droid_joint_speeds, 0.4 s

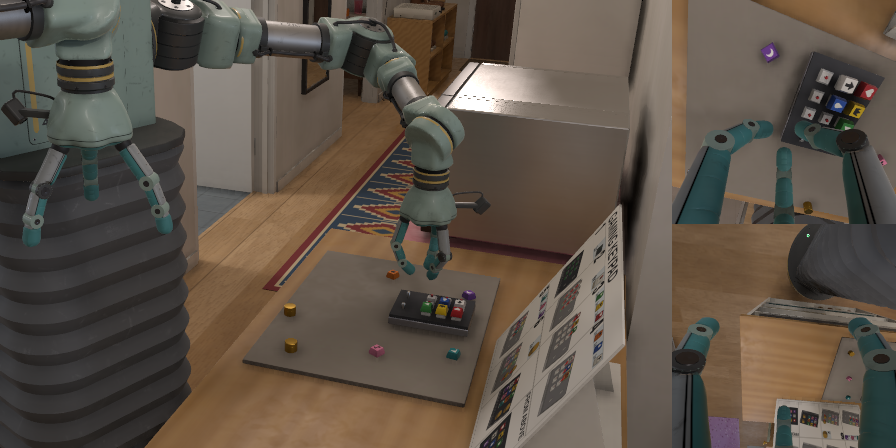R joints 109 39 -89 130 -106 111 146, 353 -144 320, 0 0 -100, 0 100 0, 142, tips 0 -82 147, 71 41 147, -71 41 147. L joints 73 73 -93 102 -124 85 -11, 418 448 76, 0 0 -100, 95 -30 0, 28, tips 0 22 147, 19 -11 147, -19 -11 147. Torso joints 502. Base. Camera 1136 -648 690, -59 71 -38, 76 65 4

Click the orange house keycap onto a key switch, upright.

[0.00, 0.00, 0.00, -0.01, 0.00, 0.00, -0.01, 0.00, 0.000, 0.000, 0.000, 0.000, 0.000, 0.000, 0.000, 0.000, 0.000, -0.20, 0.43, -0.02, 0.30, 0.02, -0.25, 0.10, 0.80, 0.000, 0.000, 0.000, 0.000, 0.000, 0.000, 0.000, 0.000, 0.000, 0.000, 0.000, 0.000, 0.000]
